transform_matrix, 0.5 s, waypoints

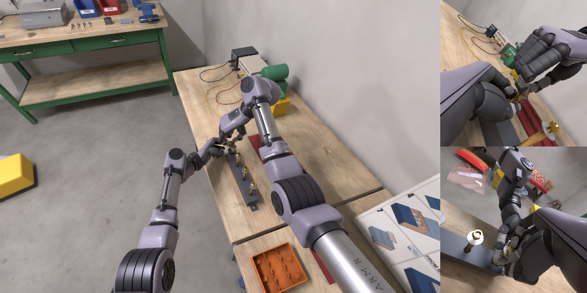R 666 -183 899, 0 0 -100, 8 100 0, 2, tips 15 33 109, 22 56 111, 5 44 74, -11 40 66, -27 37 60. L 656 -192 870, -25 -96 -15, -97 25 0, 0, tips 15 -44 123, 21 -53 124, 5 -53 124, -12 -43 55, -28 -40 51. Base. Head -16 52. Camera 233 -22 1457, 60 -17 -78, -27 -96 0
right matrix: -0.997 0.079 0.001 0.666 0.079 0.997 0.001 -0.183 -0.001 0.001 -1.000 0.899; gripper: 0.002; thumb: 0.015 0.033 0.109; index: 0.022 0.056 0.111; middle: 0.005 0.044 0.074; ring: -0.011 0.040 0.066; little: -0.027 0.037 0.060
left matrix: -0.039 -0.968 -0.249 0.656 -0.146 0.252 -0.957 -0.192 0.988 0.000 -0.151 0.870; gripper: 0.000; thumb: 0.015 -0.044 0.123; index: 0.021 -0.053 0.124; middle: 0.005 -0.053 0.124; ring: -0.012 -0.043 0.055; little: -0.028 -0.040 0.051
base: 0.000 0.000 0.000
head: -0.273 0.902

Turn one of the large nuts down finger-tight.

right matrix: -0.605 0.796 -0.002 0.664 0.796 0.605 -0.003 -0.185 -0.001 -0.003 -1.000 0.898; gripper: 0.000; thumb: 0.016 0.041 0.105; index: 0.021 0.048 0.105; middle: 0.005 0.044 0.068; ring: -0.011 0.040 0.060; little: -0.027 0.037 0.056
left matrix: -0.037 -0.969 -0.244 0.659 -0.154 0.247 -0.957 -0.184 0.987 0.002 -0.159 0.869; thumb: 0.020 -0.069 0.111; index: 0.020 -0.041 0.118; middle: 0.005 -0.034 0.111; ring: -0.012 -0.043 0.056
